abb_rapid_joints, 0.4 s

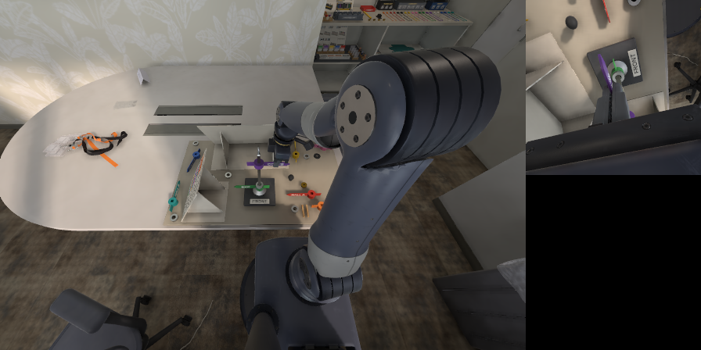R joints -12 21 101 8 57 -83, 423 102 246, 0 12 -99, -100 0 0, 2. Torso joints 505. Base. Head 0 56. Camera 12 153 778, 56 0 -83, 0 -100 0
MoveAbsJ [-11.6,20.6,101.4,8.2,56.7,-82.7], vmax, fine, tool0;
g_MoveTo 1.7;
Set_torso [505.0];
Set_base [0.0,0.0,0.0];
Set_head [-0.1,56.1];

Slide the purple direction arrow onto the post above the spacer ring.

MoveAbsJ [-11.6,21.8,102.2,8.5,54.6,-83.1], vmax, fine, tool0;
g_MoveTo 0.4;
Set_base [0.0,-0.1,0.0];
